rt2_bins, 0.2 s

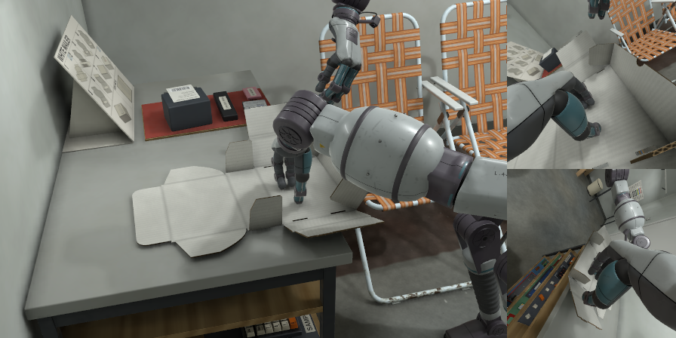R 528 -167 956, 51 -10 -85, 5 100 -8, 41, tips 21 26 153, 30 90 155, 6 86 155. L 672 27 823, 0 0 -100, -5 100 0, 46, tips 22 -25 153, 29 -92 154, 6 -93 154. Base. Camera 956 1006 1470, -17 -85 -50, -97 23 -6

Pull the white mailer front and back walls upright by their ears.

0 124 147 119 136 113 134 175 128 131 128 128 125 128 128 128 128 128 128 128 128 128 128 151 128 128 128 128 128 128 128 128 128 128 128 128
